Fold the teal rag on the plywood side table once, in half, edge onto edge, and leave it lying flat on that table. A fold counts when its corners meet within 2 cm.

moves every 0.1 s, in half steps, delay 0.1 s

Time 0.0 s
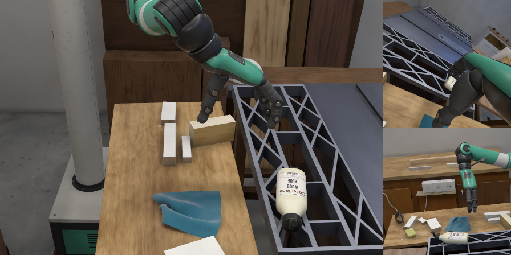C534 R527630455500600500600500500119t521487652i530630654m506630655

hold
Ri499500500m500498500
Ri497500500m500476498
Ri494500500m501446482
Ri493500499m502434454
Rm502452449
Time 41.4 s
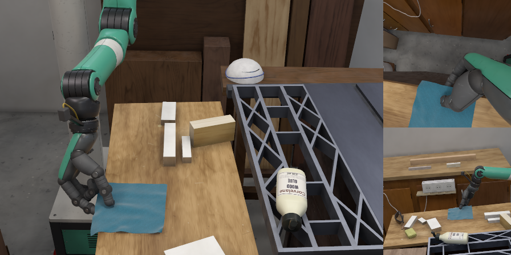C534 R453680440560562449429570501010t521536653i523578655m509554593

Rt501510497i501491497m500500496
Rt500501500i500501500m499500500
Rt500506499i500497500m500500499
Rt500508498i500496499m500500497
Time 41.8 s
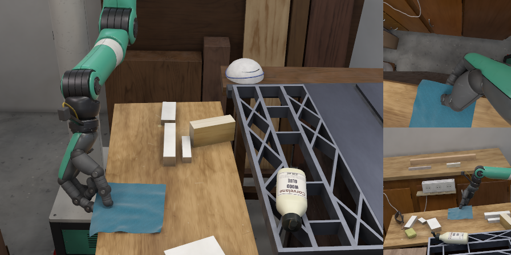C534 R453680440560561449429570501005t522539653i524574654m508554592

Rt500509498i501493498
Rt500510497i501493498m500500496
R498502500t500505499i500499500m500500496
R498500500t500502500i500501501
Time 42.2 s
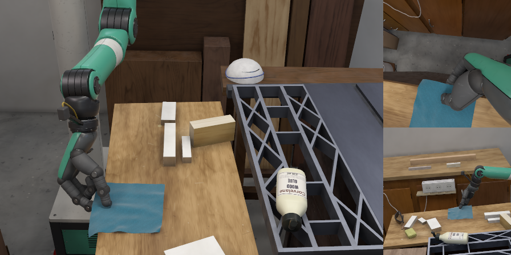C534 R453679440560561449429570501000t522542652i525570653m509555587

R498500500t500502500m500500499
R496498498t499504499i500499500
R496498498t499505499i500497499
R496498500t500506499i501496499m500500498
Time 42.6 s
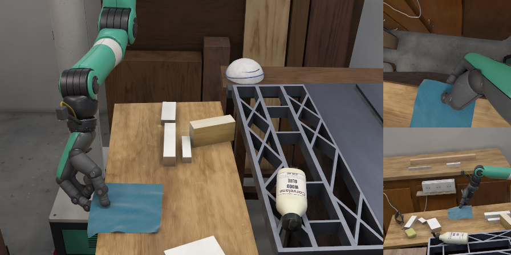C534 R452679440560561449429570501000t522544652i525570653m509555585

R496498500t500504500i500498500m500500496
R494498500t500505499i500498500
R492496500t500507498i500496499m500500497
R490496501t500505498m500501497
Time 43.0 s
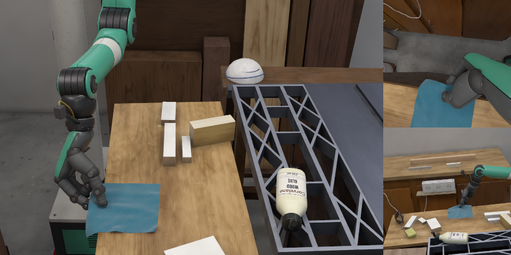C534 R452679440560562449429570501000t522546652i525567653m509555582

Rt500503499i500499500
Rm500501498
hold
Ri500498499
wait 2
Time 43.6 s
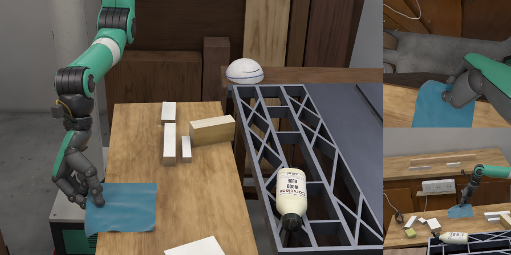C534 R450678440560562449429570501000t522547652i525567653m509556579

hold
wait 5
R504488500501498514500
R510476499500496530500
R516472499500496536500t500504499i500497499
